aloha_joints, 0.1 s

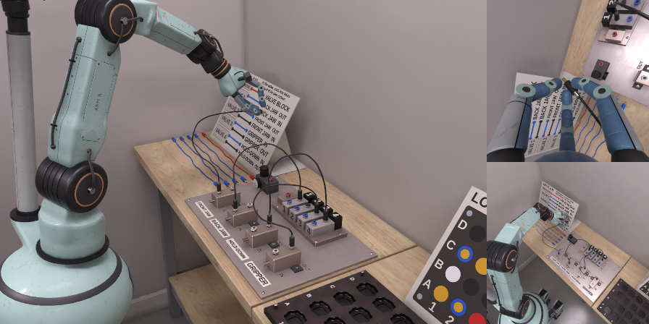R joints -20 9 100 -49 44 -104, 560 75 266, 57 -30 -76, -69 32 -64, 14, tips 0 -19 147, 14 6 149, -9 3 146. Torso joints 255. Camera -279 -1015 755, 53 73 -44, 81 -59 -2
[-0.353, 0.161, 1.749, -0.856, 0.759, -1.811, 0.10, 0.000, -0.019, 0.147, 0.014, 0.006, 0.149, -0.009, 0.003, 0.146, 0.255]

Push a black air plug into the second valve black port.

[-0.326, 0.185, 1.687, -0.809, 0.855, -1.766, 0.00, 0.000, -0.019, 0.147, 0.009, 0.005, 0.147, -0.004, 0.003, 0.144, 0.255]
